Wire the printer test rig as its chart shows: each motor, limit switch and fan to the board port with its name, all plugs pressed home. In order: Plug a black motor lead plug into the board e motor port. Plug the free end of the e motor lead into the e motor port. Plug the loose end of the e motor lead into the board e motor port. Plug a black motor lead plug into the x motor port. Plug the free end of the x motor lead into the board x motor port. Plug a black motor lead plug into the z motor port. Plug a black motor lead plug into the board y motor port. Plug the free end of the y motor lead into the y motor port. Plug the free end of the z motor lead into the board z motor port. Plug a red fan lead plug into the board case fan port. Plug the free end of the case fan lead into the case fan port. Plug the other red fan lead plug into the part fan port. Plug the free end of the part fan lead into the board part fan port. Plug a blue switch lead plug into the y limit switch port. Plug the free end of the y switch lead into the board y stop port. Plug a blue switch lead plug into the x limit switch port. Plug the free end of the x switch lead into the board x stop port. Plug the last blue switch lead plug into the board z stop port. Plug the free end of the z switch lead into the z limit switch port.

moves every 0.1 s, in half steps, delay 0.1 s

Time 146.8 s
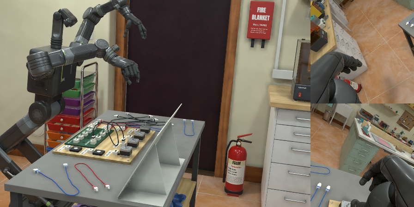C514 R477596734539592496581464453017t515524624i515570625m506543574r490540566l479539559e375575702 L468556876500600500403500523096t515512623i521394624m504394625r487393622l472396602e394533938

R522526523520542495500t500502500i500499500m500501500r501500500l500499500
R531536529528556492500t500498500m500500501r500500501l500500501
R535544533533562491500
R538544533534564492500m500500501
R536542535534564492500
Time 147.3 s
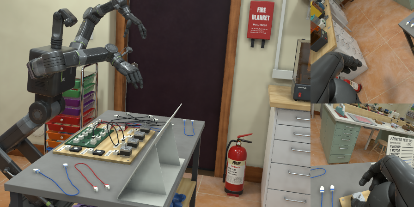C514 R484604740543590499551475418016t515525624i515568625m506543575r490540566l479539560e388574708 L468556876500600500403500523096t515512623i521394624m504394625r487393622l472396602e394533938

R533540532534564492500
R532540533537564492500
R532538530538564494500
R532538530540564492500
R532536530540562492500
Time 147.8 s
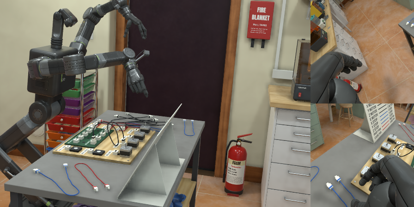C514 R494614748549587502497504400016t515525624i515569625m506544575r490540566l478539560e409578722 L468556876500600500403500523096t515512623i521394624m504394625r487393622l472396602e394533938

R531536529541562494500
R529534527543560495500
R528532526543560495500
R526530524544560494500
R525530523547560494500
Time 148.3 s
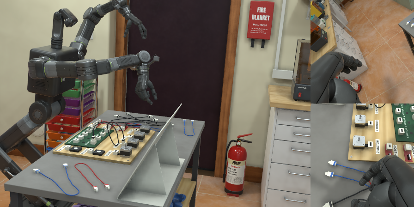C514 R502624756555583505449538423016t515525624i515569625m506544575r490540566l478539560e421585736 L468556877500600500403500523096t515512623i521394624m504394625r487393622l472396602e394533938

R522528520548558495500
R521526519547558497500
R520524517548558498500
R518522516550556497500
R517522514551556498500
